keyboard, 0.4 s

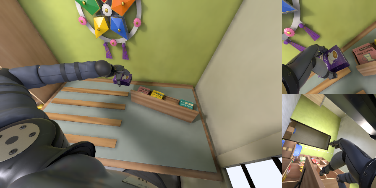R -209 629 -44, -87 0 50, -47 -33 -82, 96, tips 15 -12 123, 21 106 124, 4 106 125, -13 107 122, -28 104 102. L -123 438 517, 4 98 19, -22 20 -96, 80, tips 15 2 124, 21 -93 125, 4 -92 126, -12 -93 122, -28 -94 107. Base. Head 26 49. Camera 603, 0 75 66, 100 0 0

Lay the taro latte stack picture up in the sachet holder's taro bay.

L> d33 r79 s7 e16 x15 index 1 0 0 little -1 -1 0
